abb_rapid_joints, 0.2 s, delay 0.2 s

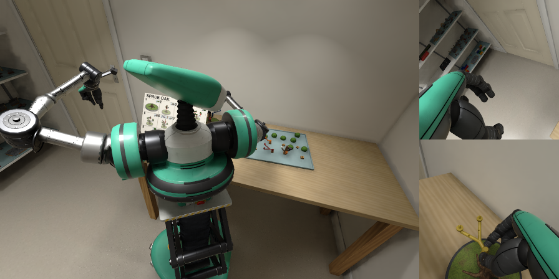R joints 51 42 -33 82 58 -62 30, 643 -243 99, 2 39 -92, 100 -7 -1, 2, tips 15 34 124, 16 57 126, 7 45 63, -10 42 56, -22 41 51. L joints -7 110 35 115 82 -83 67, 475 368 331, 0 0 -100, -85 -53 0, 45, tips 15 -16 124, 24 -76 125, 6 -77 125, -10 -40 66, -21 -39 59. Torso joints 242. Base. Camera -513 91 835, 74 -23 -63, -28 -96 3
T_ROB_R: MoveAbsJ [51.1,42.4,-33.3,82.1,58.1,-61.7,29.6], vmax, fine, tool0;
T_ROB_R: g_MoveTo 1.6;
T_ROB_R: Set_thumb [15.0,34.4,124.2];
T_ROB_R: Set_index [15.9,57.0,125.7];
T_ROB_R: Set_middle [6.6,45.2,62.9];
T_ROB_R: Set_ring [-9.8,42.1,56.4];
T_ROB_R: Set_little [-21.8,41.2,51.1];
T_ROB_L: MoveAbsJ [-7.5,110.1,34.8,114.7,81.7,-83.4,66.7], vmax, fine, tool0;
T_ROB_L: g_MoveTo 45.4;
T_ROB_L: Set_thumb [15.3,-16.4,124.1];
T_ROB_L: Set_index [23.8,-76.4,125.0];
T_ROB_L: Set_middle [6.3,-77.0,125.1];
T_ROB_L: Set_ring [-10.2,-40.3,66.0];
T_ROB_L: Set_little [-21.2,-38.7,59.3];
Set_torso [242.4];
Set_base [0.0,0.0,0.0];

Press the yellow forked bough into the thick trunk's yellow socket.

T_ROB_R: MoveAbsJ [50.4,42.1,-33.5,81.5,57.9,-60.7,29.2], vmax, fine, tool0;
T_ROB_R: g_MoveTo 0.0;
T_ROB_R: Set_thumb [15.9,45.5,120.8];
T_ROB_R: Set_index [17.8,44.4,121.2];
T_ROB_R: Set_middle [6.5,45.1,62.7];
T_ROB_R: Set_ring [-9.9,41.8,56.4];
T_ROB_R: Set_little [-21.3,40.8,51.4];
T_ROB_L: MoveAbsJ [-7.6,110.3,34.8,114.7,81.7,-83.4,66.8], vmax, fine, tool0;
T_ROB_L: g_MoveTo 45.5;
T_ROB_L: Set_thumb [15.3,-15.9,123.8];
T_ROB_L: Set_index [23.8,-76.1,125.0];
T_ROB_L: Set_ring [-10.2,-40.3,66.1];
T_ROB_L: Set_little [-20.9,-38.8,59.3];
Set_base [0.1,-0.1,0.0];
